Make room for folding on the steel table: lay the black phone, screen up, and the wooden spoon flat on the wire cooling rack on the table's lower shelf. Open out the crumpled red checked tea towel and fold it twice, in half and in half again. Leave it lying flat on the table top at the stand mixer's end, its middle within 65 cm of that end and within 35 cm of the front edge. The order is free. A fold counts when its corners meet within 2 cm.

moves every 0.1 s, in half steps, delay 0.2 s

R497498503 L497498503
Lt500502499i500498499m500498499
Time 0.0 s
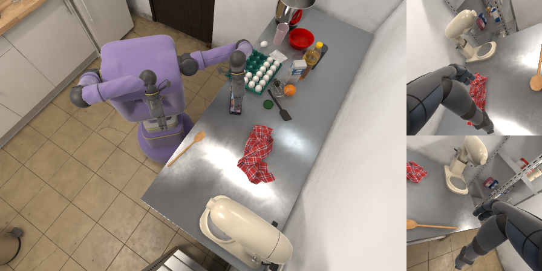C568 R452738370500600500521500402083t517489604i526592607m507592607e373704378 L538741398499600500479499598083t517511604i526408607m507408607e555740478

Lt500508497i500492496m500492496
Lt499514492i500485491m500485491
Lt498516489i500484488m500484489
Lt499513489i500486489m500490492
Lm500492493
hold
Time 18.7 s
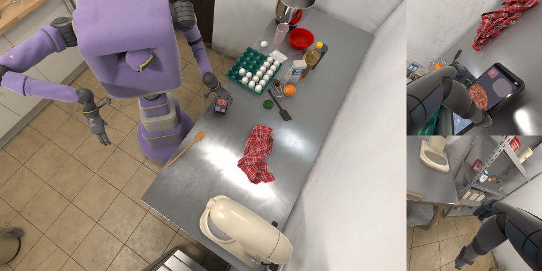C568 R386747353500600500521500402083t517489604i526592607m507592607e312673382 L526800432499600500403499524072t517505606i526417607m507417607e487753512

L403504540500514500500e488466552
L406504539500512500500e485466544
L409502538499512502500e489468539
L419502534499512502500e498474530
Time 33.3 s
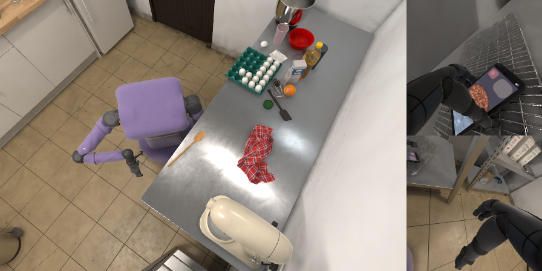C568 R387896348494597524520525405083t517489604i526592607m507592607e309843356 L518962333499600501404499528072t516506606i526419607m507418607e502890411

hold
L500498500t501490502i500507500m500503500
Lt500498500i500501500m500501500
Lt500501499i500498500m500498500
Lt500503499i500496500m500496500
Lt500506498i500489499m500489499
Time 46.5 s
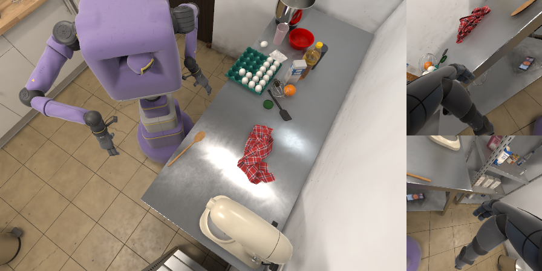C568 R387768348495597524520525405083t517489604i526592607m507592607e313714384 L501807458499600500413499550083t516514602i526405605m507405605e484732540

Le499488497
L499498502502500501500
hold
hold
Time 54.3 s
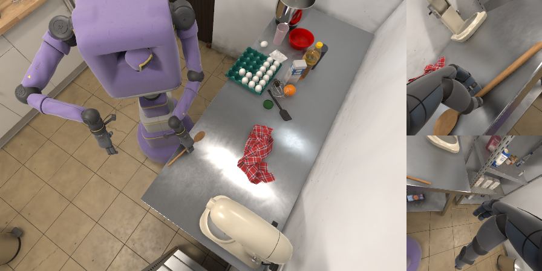C568 R387765348495597524520525405083t517489604i526592607m507592607e313710384 L478812359499600501428499569007t517472605i526450606m507450606e491757446

L504438506
L508434517500498500500
L523454546500496500500
L540476577500494500500t501494498i500505498m500501500
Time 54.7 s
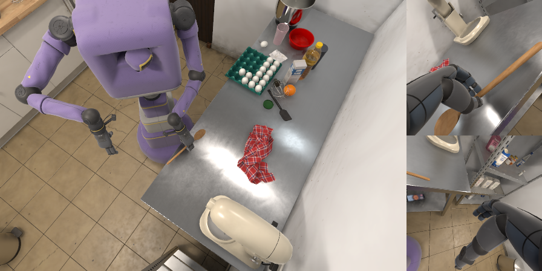C568 R387765348495597524520525405083t517489604i526592607m507592607e313710384 L479801361499600501427499569000t517466604i526453605m507453605e493757447

L552494595500492500500m500501500e550506579
L543500581500492500500t500502502i500501502m500501502
L521500540i500501502m500501502
Lt500500502
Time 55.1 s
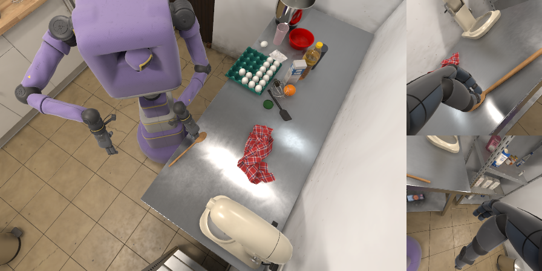C568 R387765348495597524520524405083t517489604i526592607m507592607e313710384 L488798377499600500424499565000t517464604i526455605m507455605e503758462

Lt500501500i500501500
L499498502t500495498i500505498m500503499
Lt501490496i500508496m500505498
Lt501489496i500508496
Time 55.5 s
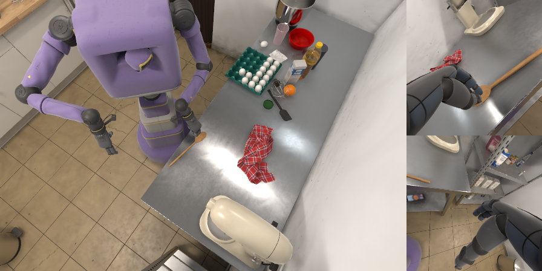C568 R387765348495597524520525405083t517489604i526592607m507592607e313710384 L489798378499600501423499564000t517466605i526456607m507456607e503758463

Lt500497500i500502499m500501500
Lt500498500
hold
hold
hold
Li500502499
hold
hold
Lm500501499
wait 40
L491500481500502500500
L483504460499504502500t500501500i500499500m500498500
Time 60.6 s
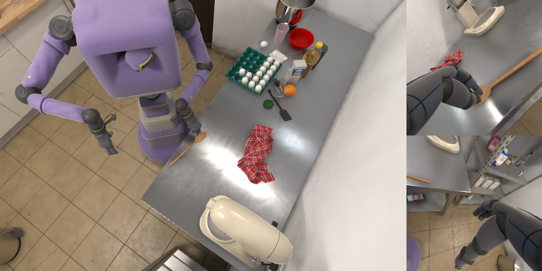C568 R387765348495597524520525405083t517489604i526592607m507592607e313710384 L489798379499600501423499564000t517465605i526456607m507456607e503758463

L477506448499506502500t500509500i500490500m500490500
L476506446500506500500t500515500i500484500m500484501
L477506444500506500500t500515500i500485500m500487500
L477508448m500491500
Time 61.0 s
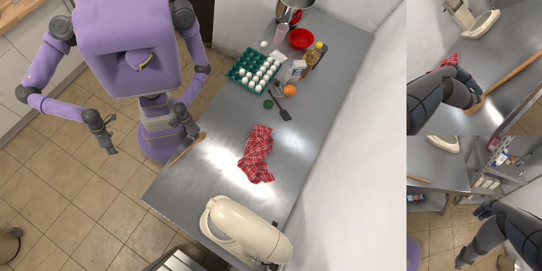C568 R387765348495597524520525405083t517489604i526592607m507592607e313710384 L485800370499600501426498567002t517469606i526451607m507451607e498758454

L481518459499504502500
L486526472
L490532483m500499500
L492530490500500500500
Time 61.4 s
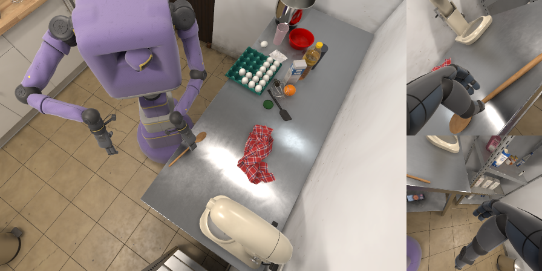C568 R387765348495597524520525405083t517489604i526592607m507592607e313710384 L480803359498600501428498569026t517481605i526439607m507439607e493756446

L495518496
hold
hold
hold
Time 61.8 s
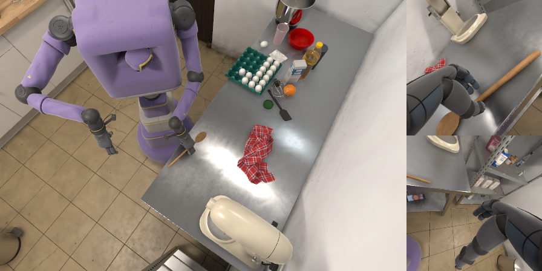C568 R387765348495597524520525405083t517489604i526592607m507592607e313710384 L479809356498600502428497569027t517481605i526439607m507439607e490756444

L503500503
L501504503
L501508503
L501508503
L501508503
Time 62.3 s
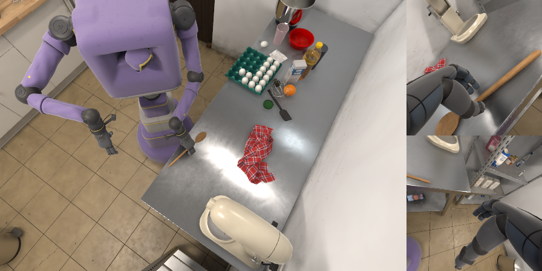C568 R387765348495597524520525405083t517489604i526592607m507592607e313710384 L479810357498600502428497569027t517481605i526438607m507438607e490756444

L501508503
L501508503
L501510503
L500514504i500499500
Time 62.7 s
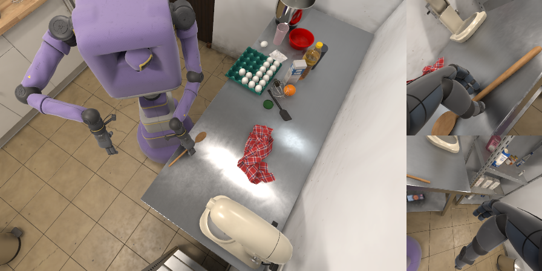C568 R387765348495597524520525405083t517489604i526592607m507592607e313710384 L479811356498600501428498569027t517481605i526439606m507439607e490756444

L499498502
hold
L499498502i500498500
hold
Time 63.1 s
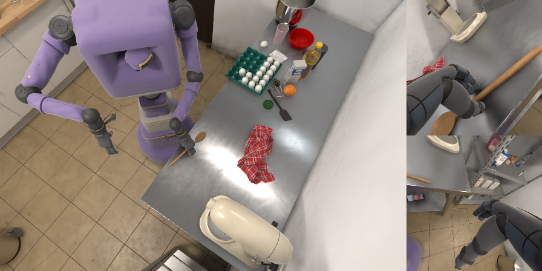C568 R387765348495597524520525405083t517489604i526592607m507592607e313710384 L479811356498600501428498569027t517481605i526439606m507439606e490756443

hold
hold
L500500504498502499500i500499500
L498502505496502500500
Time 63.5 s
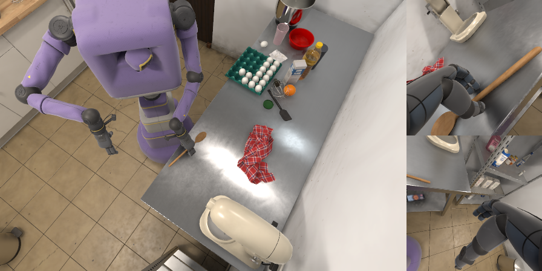C568 R387765348495597524520525405083t517489604i526592607m507592607e313710384 L479811356498600501428498569028t517481605i526438606m507438606e490756444

L497504507494500499500
L497504507494500499500
Li500500501
Li500501500
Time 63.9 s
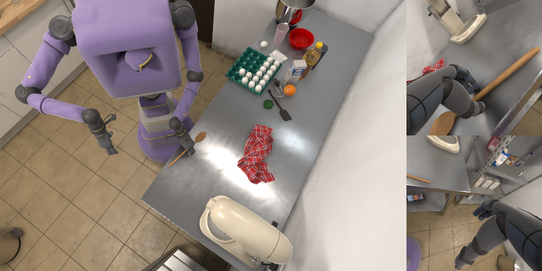C568 R387765348495597524520524405083t517489604i526592607m507592607e313710384 L478812357498600498428501570028t516481605i526438607m507438607e490757445

hold
Lt501502501
L500506504t501497501i500506500m500506500
L502508505503498499500
L502512505506498501500t501496500i500506500m500506500
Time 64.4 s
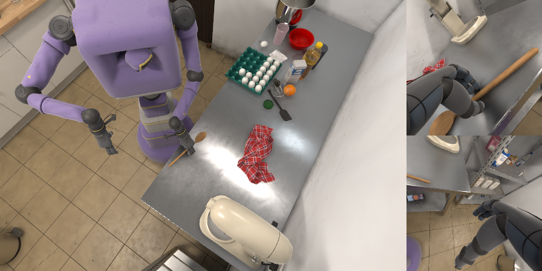C568 R387765348495597524520525405083t517489604i526592607m507592607e313710384 L478811357498600497428501570025t516480605i526439607m507439607e490757446

Lt501495500i500506500m500506500
Lt501495500i500506500m500506500
Lt501494500i500505500m500505500
Lt501492500i500505500m500505500
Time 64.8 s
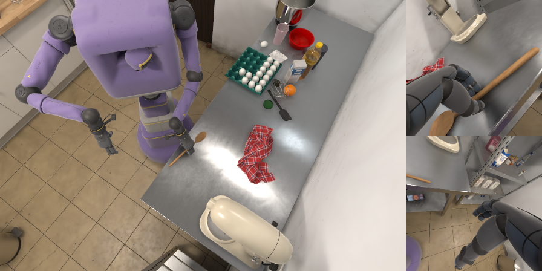C568 R387765348495597524520525405083t517489604i526592607m507592607e313710384 L478811357498600499428499569016t516479606i526447607m507447607e490756444

Lt501492499i500505500m500505500
Lt501491499i500506500m500506500
Lt501494499i500501500m500501500
Lt502490498i500502498m500501499
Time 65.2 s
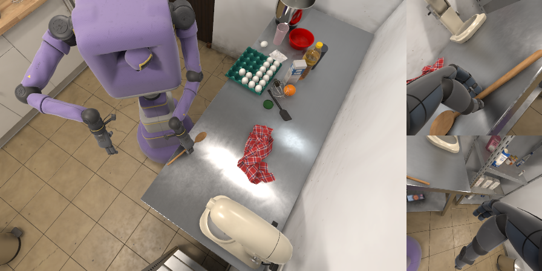C568 R387765348495597524520525405083t517489604i526592607m507592607e313710384 L478811357497600499428498569009t515477607i526453607m507453607e490756444

Lt502486496i500504497m500501498
Lt502485496i500505497m500502498
Li500506498m500503499
hold
hold
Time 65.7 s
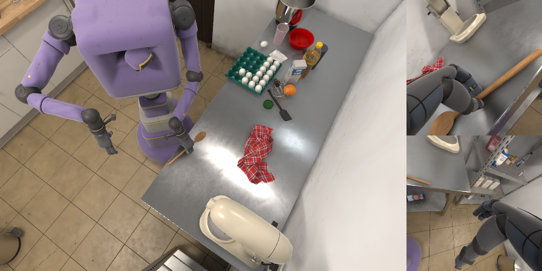C568 R387765348495597524520524405083t517489604i526592607m507592607e314710384 L478812357497600500428498569007t515475606i526453606m507453606e490756444

hold
L506510505
hold
L506506505
L506502505
L505498504
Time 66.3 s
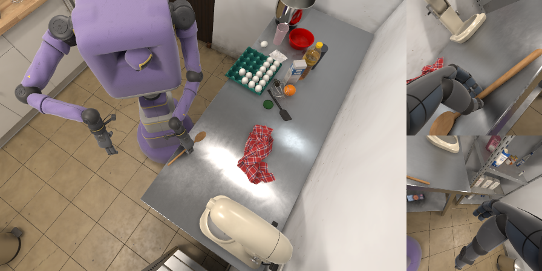C568 R387765348495597524520525405083t517489604i526592607m507592607e314710384 L478812357497600500428498569007t516475606i526453607m507453607e490756445

L505494504
L503488503
L501482503
L499480502
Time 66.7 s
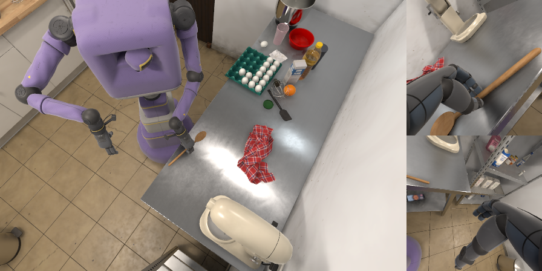C568 R387765348495597524520525405083t517489604i526592607m507592607e313710384 L479811357498600500428499569007t516474606i526452607m507452607e490756445

hold
hold
hold
L507478510
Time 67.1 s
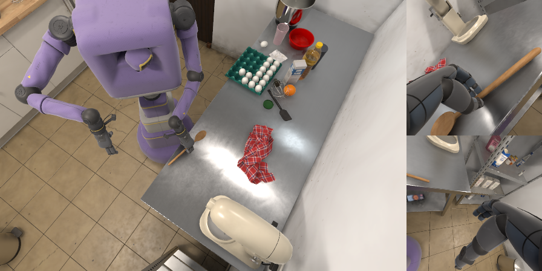C568 R387765348495597524520525405083t517489604i526592607m507592607e313710384 L478809357498600500428499569007t516474606i526452607m507452607e490756445

L513462521
L522458538500496500500e539500526
L530464555500494500500e546502538
L541478575500490500500e542506558
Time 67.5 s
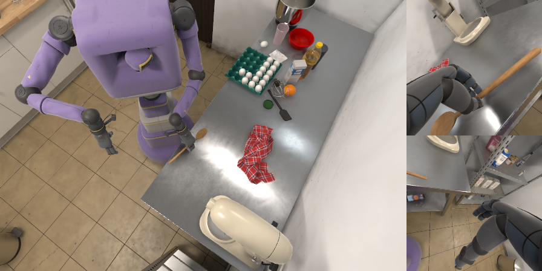C568 R387765348495597524520525405083t517489604i526592607m507592607e313710384 L481803361498600499427499568007t516474606i526452607m507452607e495757449

L548494589500486500500e537506574
L550502593500484500500
L550502593500484500500
L550502593500484500500
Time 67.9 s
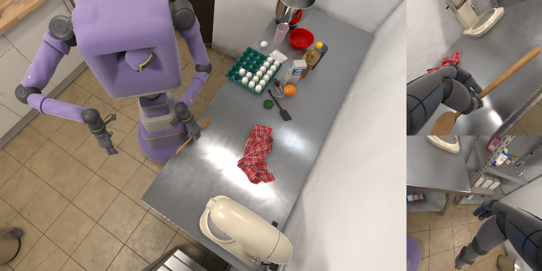C568 R387765348495597524520525405083t517489604i526592607m507592607e313710384 L491800379498600499421499561007t516474606i526452607m507452607e504758465

L550504593500484500500
L550504595501484498500
L547502596501484498500t500488497i500507497m500504498e533474578
L536500600502486501500e530468579
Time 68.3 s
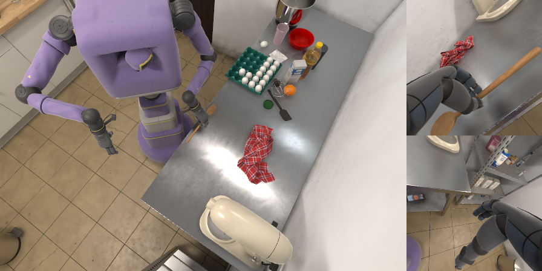C568 R388765348495597524520525405083t517489604i526592607m507592607e313710384 L502801399498600499414499551007t516474606i526452607m507452607e510755483

L522500602502488501500e522466582
L505500605500488500500e512464582
L492500606500490500500e505462581
L482500604500494500500e499458576
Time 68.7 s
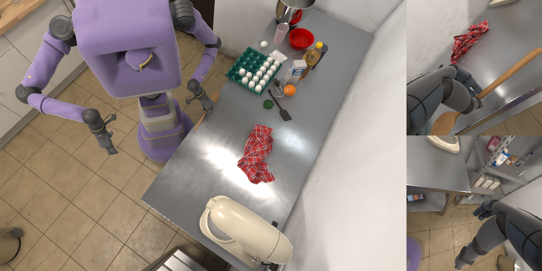C568 R388765348495597524520525405083t517489604i526592607m507592607e313710384 L507802420498600499410499543007t516474606i526452607m507452607e516747501

L474500602500494500500e494456572
L471498603500494500500e491454568
L473498600501494498500e503452556
L478498584e508458541
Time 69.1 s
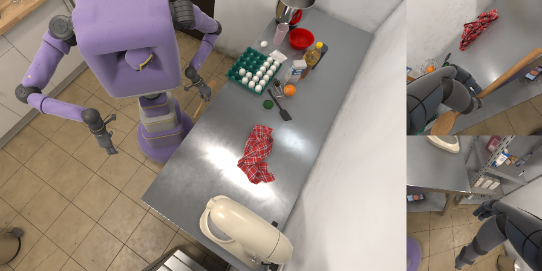C568 R388765348495597524520525405083t517489604i526592607m507592607e314710384 L503802442498600499408499538007t516474606i526452607m507452607e515738518

L482498564500496500500
L490498537
hold
hold
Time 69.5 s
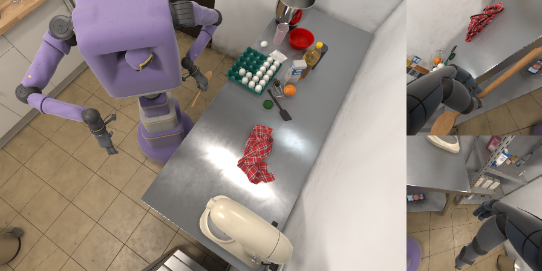C568 R388765348495597524520525405083t517489604i526592607m507592607e314710384 L499802456499600498406499535007t516474606i526452607m507452607e516730525

hold
hold
hold
L498500504
hold
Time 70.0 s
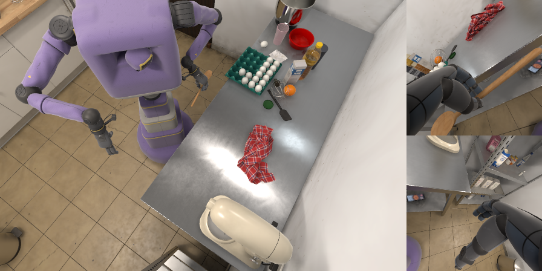C568 R388765348495597524520525405083t517489604i526592607m507592607e314710384 L499802456499600499406499535007t516474606i526452607m507452607e516730525

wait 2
L497500501
R499504502 L497504501e491508505
R499512502e500514500 L499510502e482514512
R499518502e500522500 L499518502e476520514
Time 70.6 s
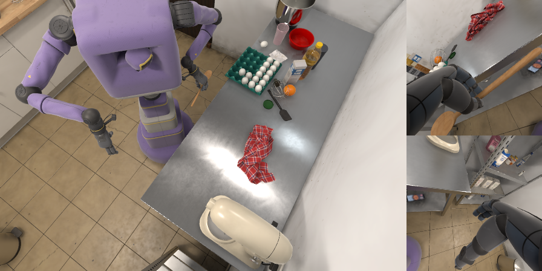C568 R388765348495597524520525405083t517489604i526592607m507592607e314710384 L499802456499600499406499535007t516474606i526452607m507452607e515731526

R499522502e501526498 L499524502e476526514
R499530502e499532497 L499530502e477534512
R499536502e499540497 L499534502e477538512
R501540503e499544497 L500540500e475542511
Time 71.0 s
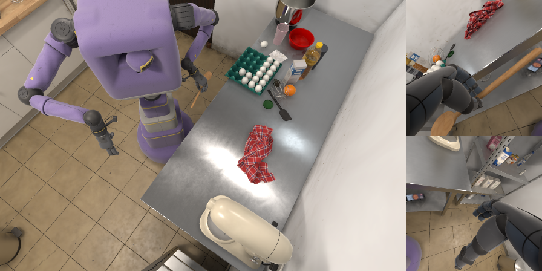C568 R387770348494597524520525405083t517489604i526592607m507592607e314716384 L499807456499600499406499535007t516474606i526452607m507452607e510737528

R500546504e501546498 L499546502e474544510
R498552504e500550500 L499552502e473546507
R499546502e498546499 L497546501e478542505
R500538500e499542497 L499538502e484538506
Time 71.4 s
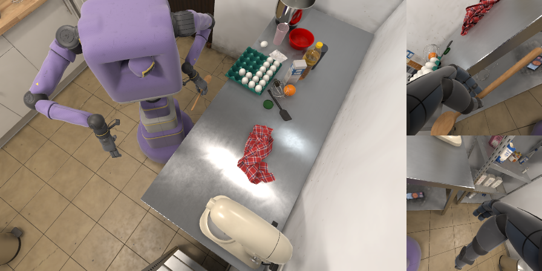C568 R388780348494597524520525405083t517489604i526592607m507592607e313726384 L499817456499600499406499535007t516474606i526452607m507452607e504746531

R499538502e499542497 L499540502e484538506
R499540502e499544497 L499542502e483540503
R499536502e500542496 L499538502e485536504
R499538502e500540496 L499536502e488536503
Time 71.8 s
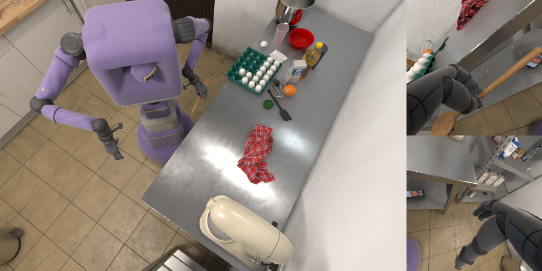C568 R387790348494597524520525405083t517489604i526592607m507592607e313735383 L499827456499600499406500535007t516474606i526452607m507452607e500755532

R499538502e500542496 L499536502e488536503
R499540502e500544496 L499540502502500501500e486538502
R499538502e500544496 L499540502e486536502
R499536502e500542496 L499538502e486534502
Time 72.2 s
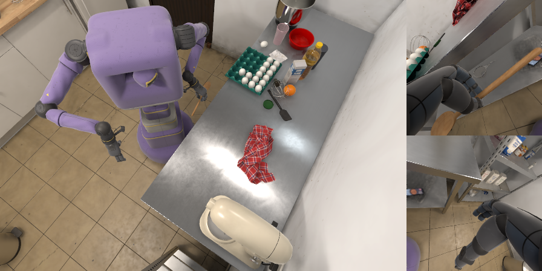C568 R388799348495597524520524405083t517489604i526592607m507592607e313744382 L499836456499600499406499535007t516474606i526452607m507452607e497763532

R499536502e500540496 L499536502e488532503
R499538502e500540496 L499536502e488532501
R501538503e501540494 L499538502e487532501
R501538503e501540494 L499538502e487532501
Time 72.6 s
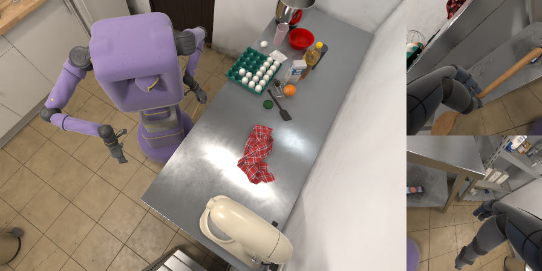C568 R387808348494597524520525405083t517489604i526592607m507592607e313753382 L499844456499600500406499535007t516474606i526452607m507452607e495770532

R499534502e499540493 L499534502e488530501
R499534502e498542495 L499534502t501489497i500507496m500505497e488530501
R499536502e499542493 L499536502e487532499
R499540502502500501500e499544493 L500542500e486534498
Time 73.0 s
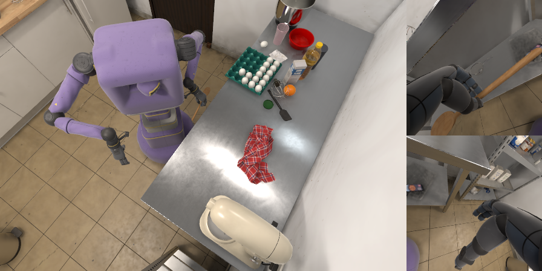C568 R387816348494597524520524405083t517489604i526592607m507592607e312762380 L499853456499600500406499535007t516474606i526452607m507452607e492777532

R499540502e499544493 L500540500e486534498
R501538503e499544493 L499538502e486530498
R501536503e499542493 L499536502499500502500e487530499
R499536502e497542492 L499536502e486530498
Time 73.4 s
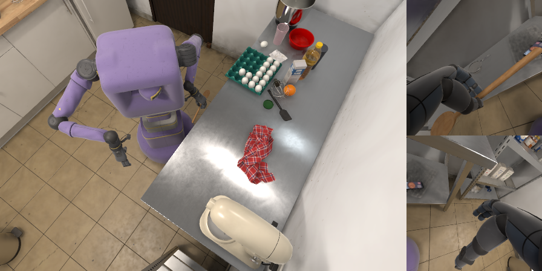C568 R387825348494597525520525405083t517489604i526592607m507592607e312772379 L499861456499600500406499535007t516475606i526453606m507453606e489784532

R499540502e497546492 L499540502e484532497
R499542502e497548492 L499542502e485534495
R499542502e497548492 L499542502e485534495
R500538500e497548492 L500540500e483532494
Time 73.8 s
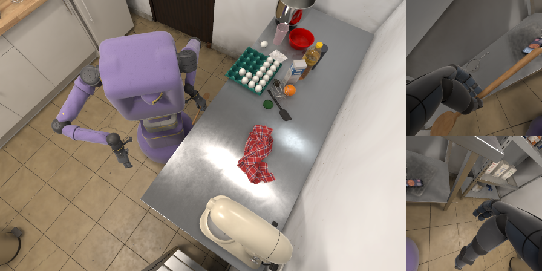C568 R387834348494597525520525405083t517489604i526592607m507592607e312781377 L499870456498600500406498535007t516475606i526453606m507453606e486791531

R500540500e499548493 L499542502e482532492
R501538503e497544492 L499538502e484528493
R501538503e498542490 L501538503e484528493
R501536503e498544490 L499538502e482528492
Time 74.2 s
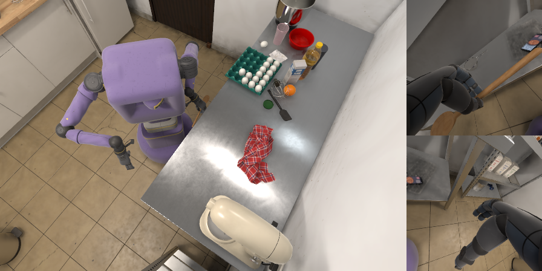C568 R387843348494597525520525405083t517489604i526592607m507592607e311791376 L499880456498600500406499535007t516475606i526453606m507453606e482797530

R499540502e497546492 L499540502e480530491
R499538502e497546492 L499538502e478528490
R499538502e498544490 L499538502e478528490
R501536503e498544490 L500538500e477528488
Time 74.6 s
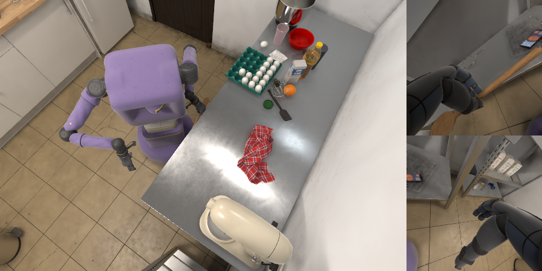C568 R387852348494597525520525405083t517489604i526592607m507592607e311801374 L499888456499600500406499535007t516475606i526453606m507453606e478803528

R499534502e498544490 L500536500e475526487
R499532502e498544490 L500534500e473524488
R499528502e499542488 L499530502e474520489
R501522503e498536490 L499524502e474516489
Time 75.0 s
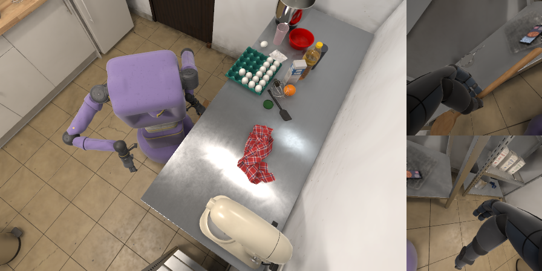C568 R387860348494597525520525405083t517489604i526592607m507592607e310811372 L499897456499600500406499535007t516475606i526453606m507453606e472809526

R501514503498500499500e499526493 L499516502e472512490
R499508502e499514497 L500510500497500501500e472508490
R499502502e500508500 Le477506492
hold
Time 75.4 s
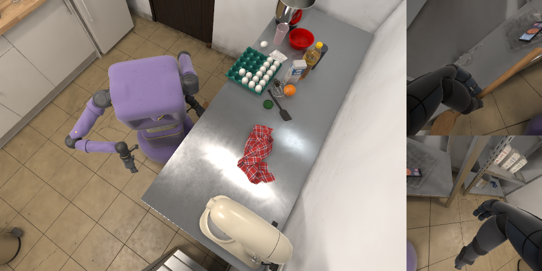C568 R387865348494597524520524405083t517489604i526592607m507592607e310816370 L499902456499600500406499535007t516475606i526453606m507453606e466811523

hold
hold
L501510478500498500500e520530494
L502522452500496500500e547562484
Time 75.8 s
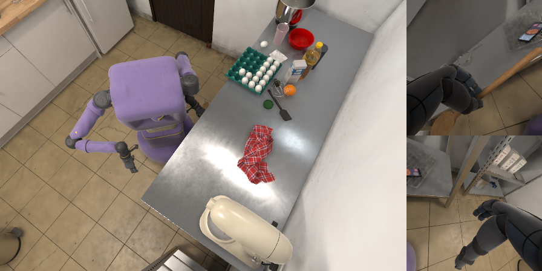C568 R387865348494597524520524405083t517489604i526592607m507592607e310817370 L499902456498600499407499535007t516475606i526453606m507453606e465811523

L503534429501494498500e568592467
L504540412501492498500e574608448
L505538401500492500500e571608433
L506532399500492500500e569602419
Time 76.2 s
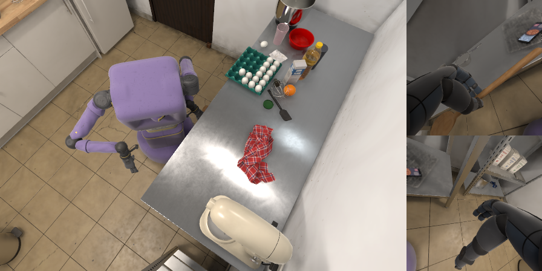C568 R387865348494597524520524405083t517489604i526592607m507592607e310817370 L499908444499600499405500532007t516475606i526453606m507453606e477828517

L509520397501492498500e549592410
L512510394501492498500e531580406
L511502391500492500500e524570401
L513496392500492500500e519562399
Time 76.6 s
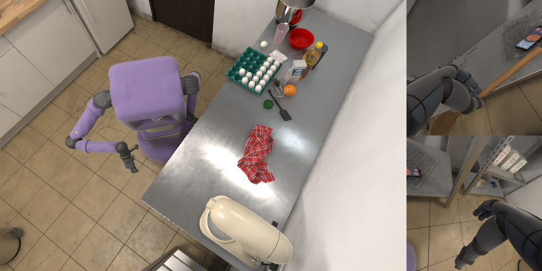C568 R387865348494597524520524405083t517489604i526592607m507592607e310817370 L501914422500600499403500526007t516475606i526453606m507453606e488848498

L513492392500492500500e526552393
L513492392500492500500e518544392
L515492393500492500500e517534389
L513492396500492500500e519524390
